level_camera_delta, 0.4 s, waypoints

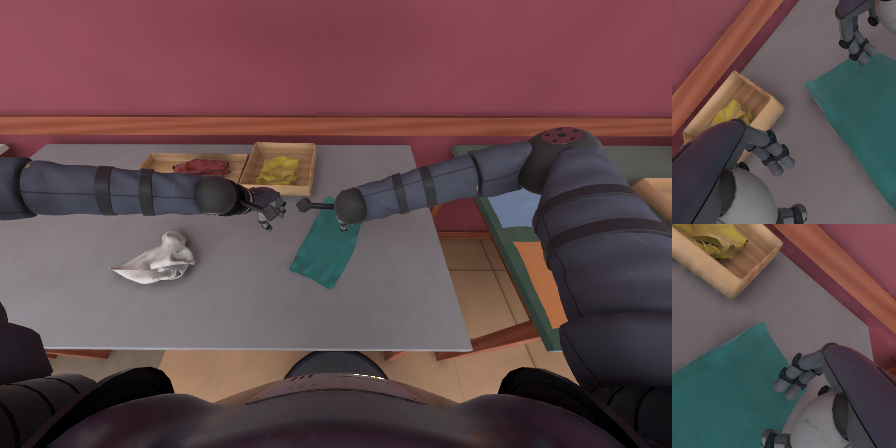R 24 528 389, 0 100 1, 6 -1 100, 38, tips 15 20 124, 24 73 125, 6 73 125, -10 40 67, -21 39 60. L -172 498 372, -1 100 -1, -37 -1 -93, 35, tips 15 -21 125, 24 -72 125, 6 -72 125, -10 -41 66, -22 -39 60. Base. Head 0 54. Camera 603, 0 81 58, 100 0 0

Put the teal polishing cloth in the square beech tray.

R497506473500531500501t500500500i500500500m500500500r500500500l500500500 L498502533500540500499t500500500i500500500m500500500r500500500l500500500 B500500500
